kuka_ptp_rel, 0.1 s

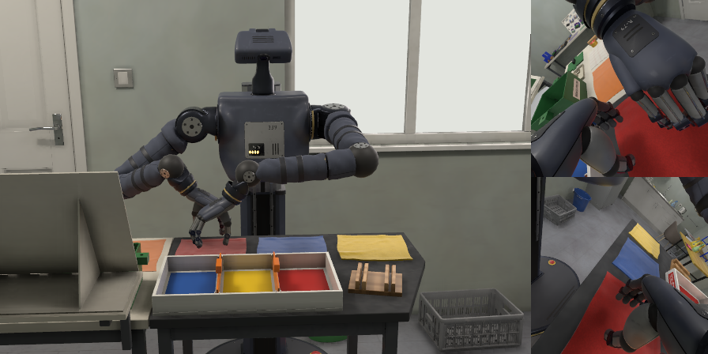R joints 2 53 -11 142 82 -84 -35, 281 -172 51, 0 0 -100, 2 100 0, 52, tips 15 14 125, 21 80 126, 4 82 125, -12 83 122, -27 85 109. L joints 81 8 -94 97 81 -49 -1, 401 -161 57, 0 0 -100, 1 100 0, 55, tips 15 -12 124, 21 -82 125, 4 -82 125, -12 -82 121, -28 -85 109. Torso joints 681. Base. Camera 2064 -86 661, -97 4 -25, 5 100 -1

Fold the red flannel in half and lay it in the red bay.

R: PTP_REL {A1 -0.79, A2 -0.05, A3 -0.20, A4 0.09, A5 -0.71, A6 0.45, A7 -0.31}
R: GRIP(56.2)
L: PTP_REL {A1 -0.49, A2 -0.39, A3 -0.42, A4 -0.12, A5 -0.86, A6 0.35, A7 0.52}
L: GRIP(55.0)
